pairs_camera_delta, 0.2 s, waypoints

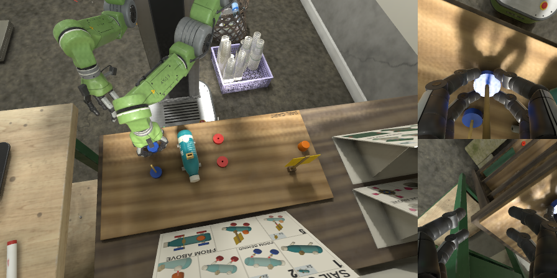R -355 -94 746, 1 69 73, 90 31 -31, 61, tips 18 -38 146, 18 38 146, -18 38 147, -18 -37 146. L -199 27 748, -4 40 91, 88 -42 23, 17, tips 19 16 145, 18 -17 145, -18 -17 146, -18 16 145. Base. Camera 740, 5 -41 -91

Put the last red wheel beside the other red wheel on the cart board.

R: rotation rx=+0.0 ry=-0.1 rz=+0.0 grip=+1 thumb thumb_x=+0 thumb_y=+0 thumb_z=+0 index index_x=+0 index_y=+0 index_z=+0 middle middle_x=+0 middle_y=+0 middle_z=+0 ring ring_x=+0 ring_y=+0 ring_z=+0 | L: position x=+1 y=+3 z=+6 grip=-14 thumb thumb_x=-1 thumb_y=-15 thumb_z=-6 index index_x=+5 index_y=+17 index_z=-7 middle middle_x=+5 middle_y=+18 middle_z=-7 ring ring_x=+5 ring_y=-16 ring_z=-7 | base forward=+0 left=+0 turn_left=+0.0
